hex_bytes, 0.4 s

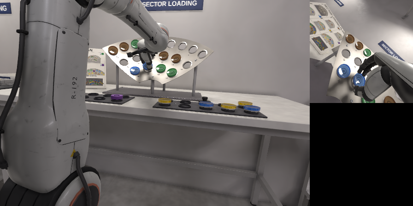R -42 -14 946, 9 68 73, -37 -66 66, 46, tips 21 32 176, 34 98 178, 9 100 178, -14 61 80, -31 60 72. Base. Camera 1007, 1 21 98, 100 -5 0

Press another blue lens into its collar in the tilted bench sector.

7F97FD8AD800800800C6880980D801800800800800800800800800800800800800800800800
